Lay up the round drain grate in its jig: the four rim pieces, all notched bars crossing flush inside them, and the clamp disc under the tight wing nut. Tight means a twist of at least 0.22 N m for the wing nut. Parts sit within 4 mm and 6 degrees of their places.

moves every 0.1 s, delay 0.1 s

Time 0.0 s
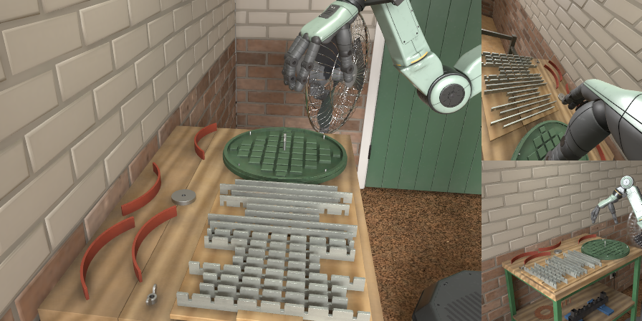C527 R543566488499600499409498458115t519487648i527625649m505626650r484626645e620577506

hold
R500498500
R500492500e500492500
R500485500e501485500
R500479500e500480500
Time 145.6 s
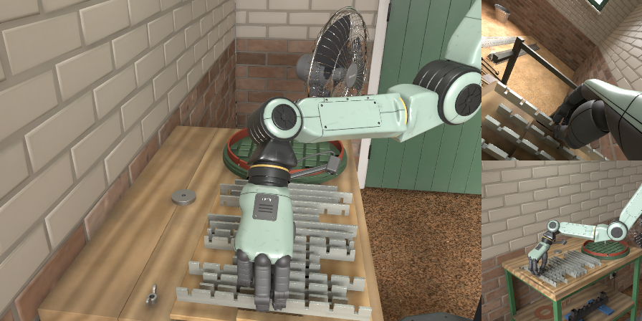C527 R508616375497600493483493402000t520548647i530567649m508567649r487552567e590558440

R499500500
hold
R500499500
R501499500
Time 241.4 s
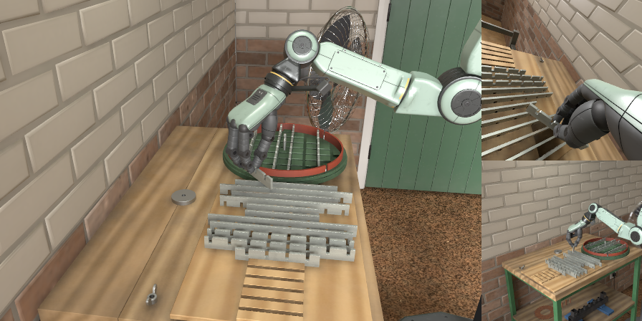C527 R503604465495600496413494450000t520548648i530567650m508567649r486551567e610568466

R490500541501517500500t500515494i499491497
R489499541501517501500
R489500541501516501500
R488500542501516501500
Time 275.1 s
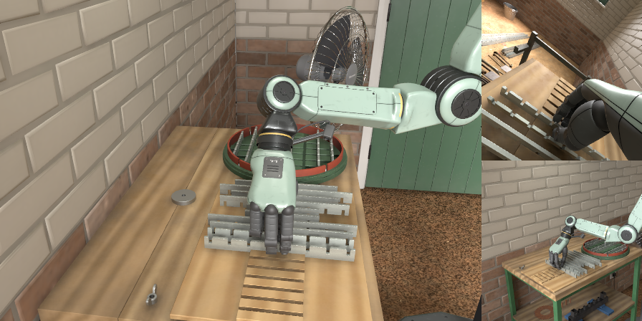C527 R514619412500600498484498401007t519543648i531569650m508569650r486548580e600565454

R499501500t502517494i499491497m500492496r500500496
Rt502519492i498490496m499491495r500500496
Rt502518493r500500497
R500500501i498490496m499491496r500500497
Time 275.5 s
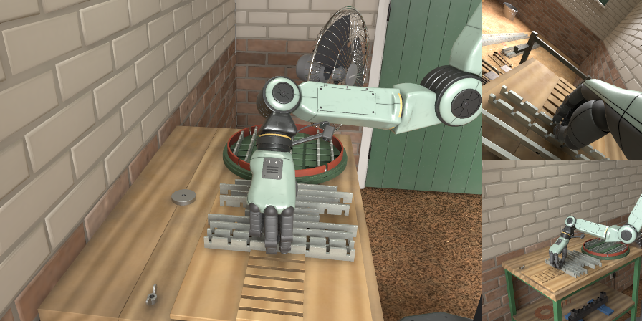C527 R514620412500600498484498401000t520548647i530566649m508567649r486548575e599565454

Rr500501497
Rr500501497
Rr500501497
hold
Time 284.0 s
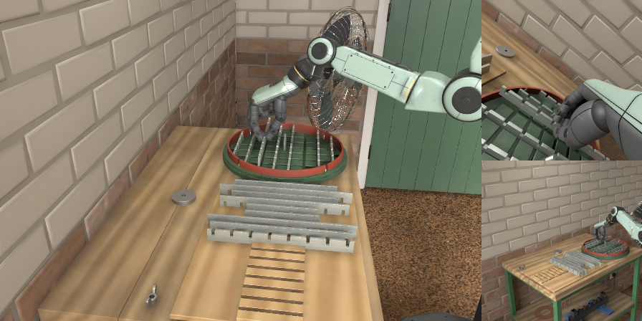C527 R514613522491600502402491517000t519548647i531566649m508567649r486551567e619570472

R501503500
R500503500
R499503500
R500502500
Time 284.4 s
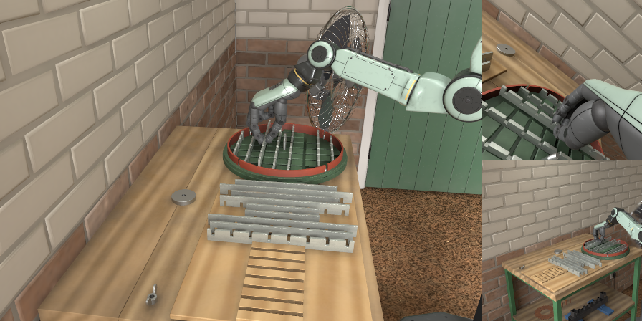C527 R514615522491600502402491517000t519548647i531566649m508567649r486551567e620570472

R500501500
R501501500
hold
R500499501
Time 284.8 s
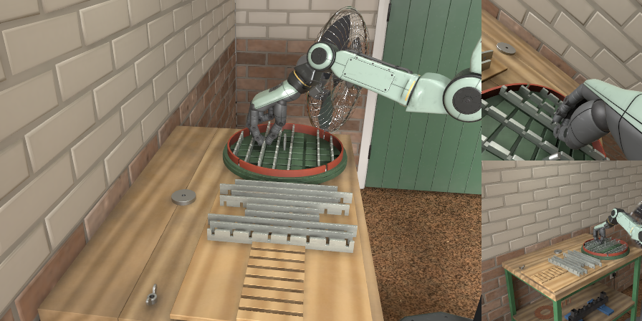C527 R514616522491600502402491517000t519548647i531566649m508567649r486551567e620570472

hold
R500499500
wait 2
R500499499
R500500498
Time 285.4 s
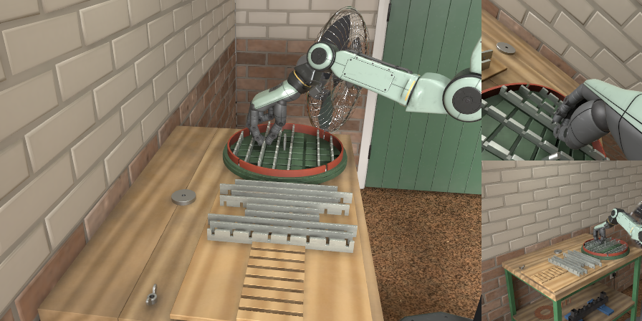C527 R514616522491600502402491517000t519548647i531566649m508567649r486551567e620570472

R500502498
R501503499
R501502500
R500502500
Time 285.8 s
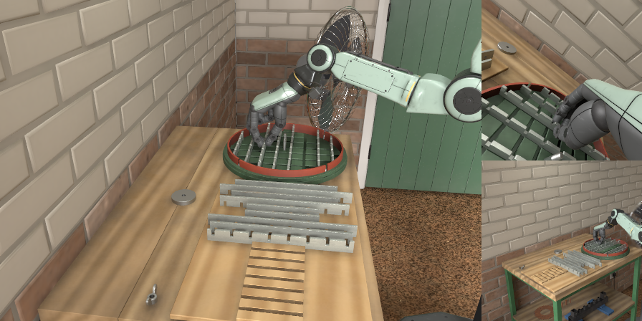C527 R514617522491600503402491517000t519548647i531566649m508567649r486551567e620570472

R499502500
R500502500
hold
R500500499
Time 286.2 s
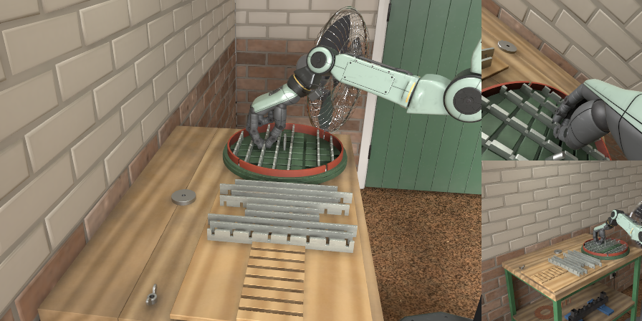C527 R514618522491600502402491517000t519548647i531566649m508567649r486551567e620570472

hold
R500500499
hold
R500500500
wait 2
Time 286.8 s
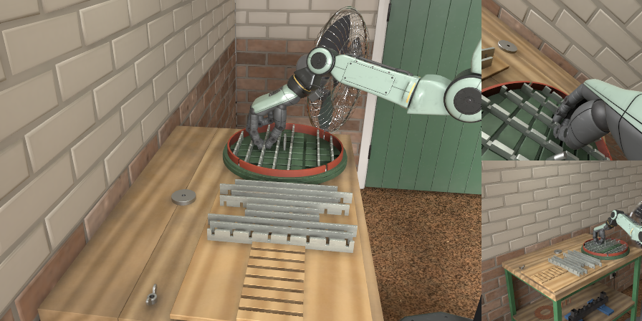C527 R514618521491600503402491517000t519548647i531566649m508566649r486551567e620570472

hold
R500500501
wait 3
R500500501
hold
R500500502
hold
hold
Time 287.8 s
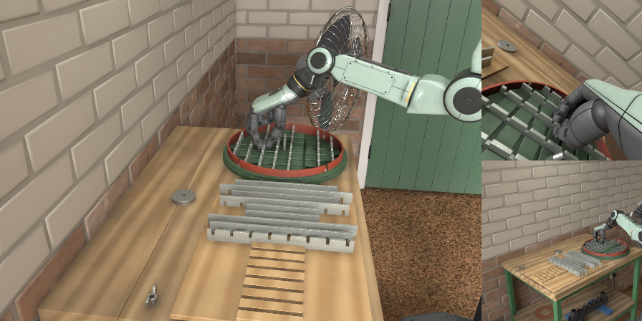C527 R514618522491600503402491517000t519548647i531566649m508566649r486551567e620570472

hold
R500500500
hold
R501500499
hold
R500500499
R500500499
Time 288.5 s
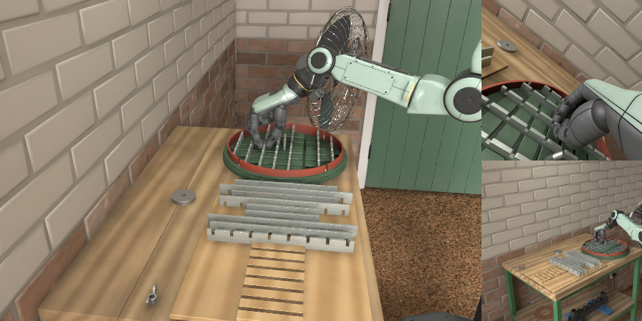C527 R514618522491600503402491518000t519548647i531566649m508567649r486551567e620570472

hold
hold
R500501499t501508497i499495498m500495498
Rt501500500i500499500m500499500
Rt500499500i500501500m500501500
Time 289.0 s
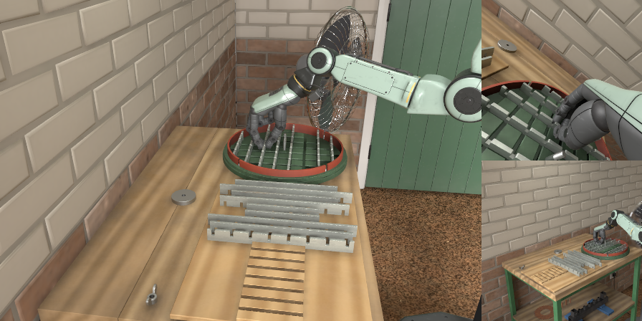C527 R514619522491600503402491518000t519547647i531566649m508567649r486551567e620570472

R500500500i500501500
R500499499
R500496500
R500493500
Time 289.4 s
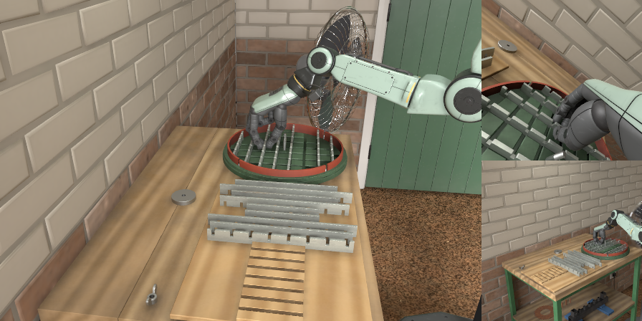C527 R514618522491600502402491517004t519545648i531568650m508568649r486551567e620570472

R500489500
R499486499
R498483497499500499500t500499500i500501500m500501500r500499503
R498483496499500498500t500498500r500498507
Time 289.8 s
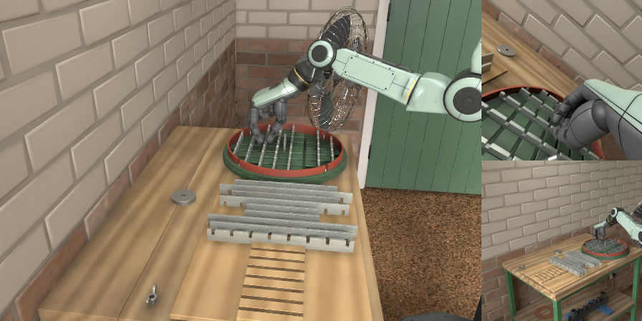C527 R514614521491600503402491517003t519546647i531567649m508568649r486551567e620570472

R499486495499500498500t500497501r500497508
R499490495499500498500i500501500m500501500r500499507
R499492496499500498500r500499505
R498494497499500498500r500500503
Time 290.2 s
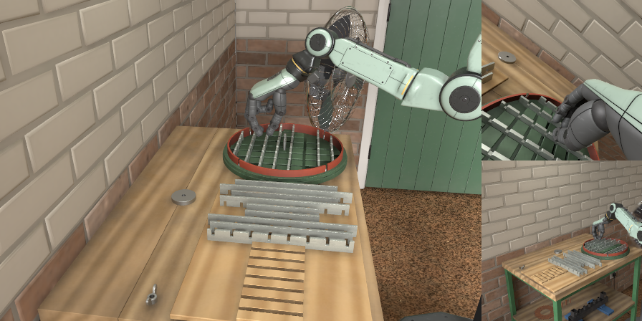C527 R513607519494600501402494518007t519543648i531569649m508569649r486549577e618569473

R498496498r500500502
R498498499500500499500
hold
hold
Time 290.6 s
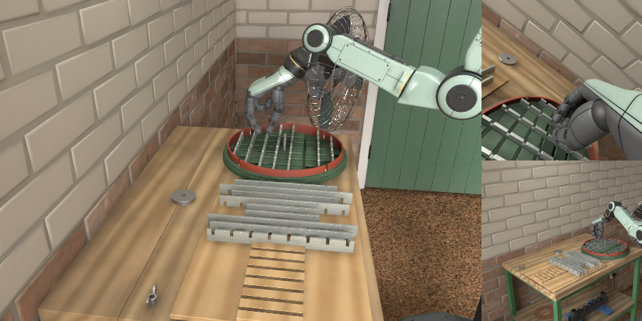C527 R513606518496600500402496518008t519543648i531569649m508569649r486548579e616569473

hold
R501500496500498500500
R501499491500495500500
R501498484500492500500
R501498478500490499500
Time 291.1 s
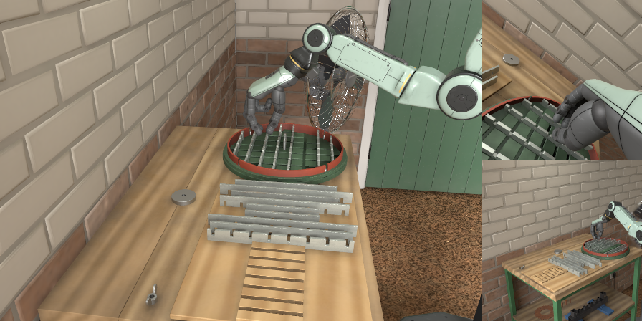C527 R513606517496600500401496514008t519543648i531569649m508569649r486548580e616569473

R502499472499487499500
R502499468499485500500
R502498467500484499500
R501498466500483499500
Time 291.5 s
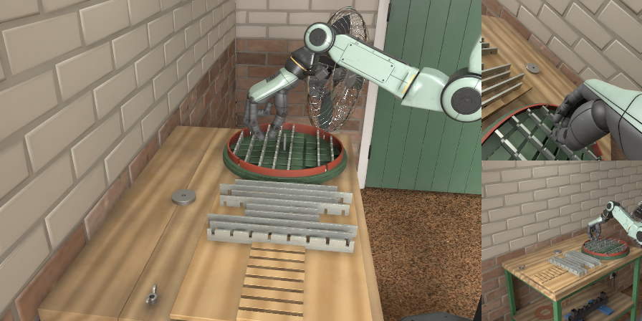C527 R513605505497600500400497495008t519543648i531569649m508569649r486548580e618570471

R500498465499483499500
R500499465499484499500
R499498466499484500500
R499499465499483500500
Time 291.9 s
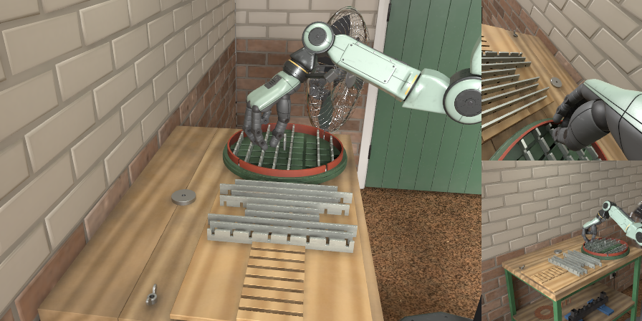C527 R514604491498600500404498473008t519543648i531569649m508569649r486548580e617570469

R499499465499483499500
R499500466500484499500
R499500467499484500500
R499501468499484500500
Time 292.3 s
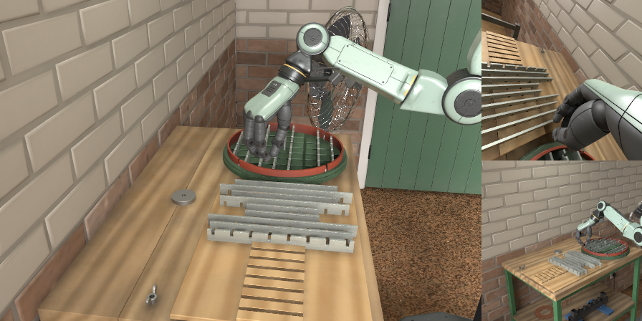C527 R513604474499600499415499447008t519543648i531569649m508569649r486548580e615569467

R500501470499484500500
R501500471499484500500
R501501471499483500500
R501501471500483500500
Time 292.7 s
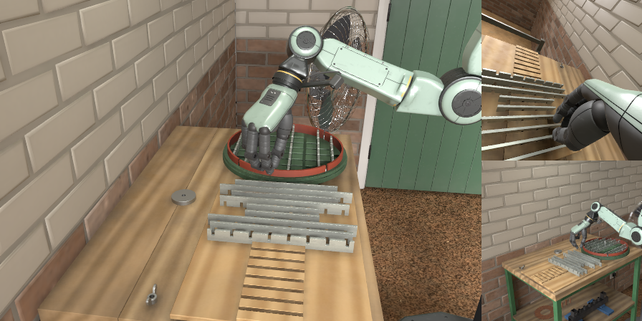C527 R513604460499600498431498428008t519543648i531569649m508569649r486548580e611569466

R500502471500484500500
R500503470499484500500
R499503468499484500500
R497502465499484500500
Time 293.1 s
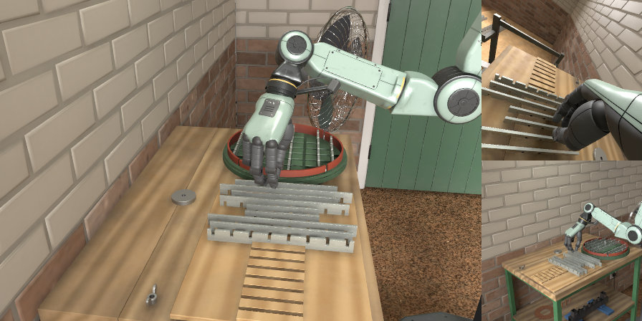C527 R513606447500600499452499412008t519543648i531569649m508569649r486548580e606567464

R496504461500484500500
R495505458500485500500
R495506461499488500500
R496508468499492500500
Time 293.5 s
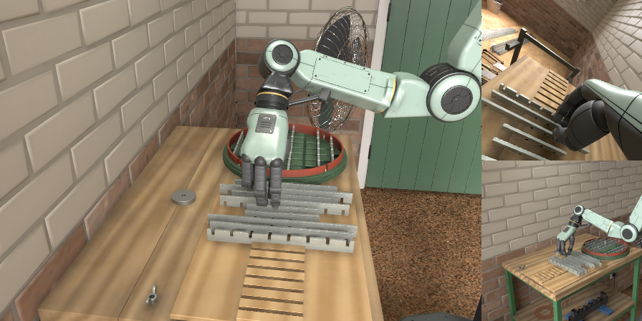C527 R511607430500600499474499403008t519543648i531569649m508569649r486548580e599564459

R498512478499496500500
R499514488499498500500
R500512496
R500508499
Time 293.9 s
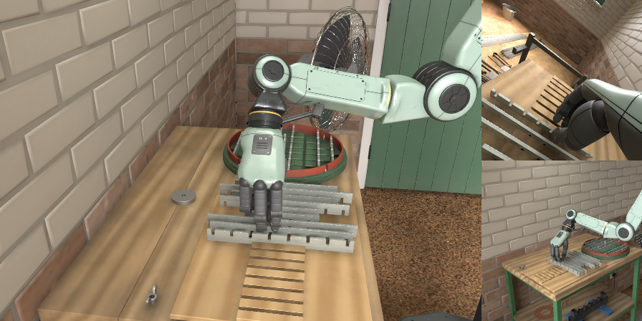C527 R510612419501600498483498401008t519543648i531569649m508570649r486548580e595563456

R500505500
hold
hold
hold
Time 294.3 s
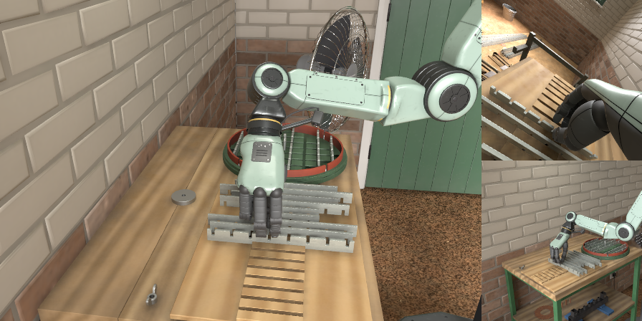C527 R510615419501600498483498402008t519543648i531569649m508570649r486548580e595563456

hold
R501500500
R501502499
R501503499501499501500
R501503500
R501504500
